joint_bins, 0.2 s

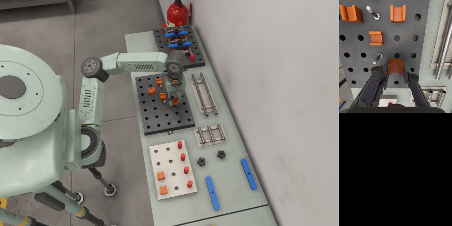R joints -85 106 72 104 69 103 66, 622 224 95, 0 -1 -100, 100 0 0, 29. Torso joints 581. Base. Camera 462 -431 1006, 11 54 -84, 98 -20 0

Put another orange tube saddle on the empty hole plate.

125 131 136 126 128 120 134 3 128 128 128 128
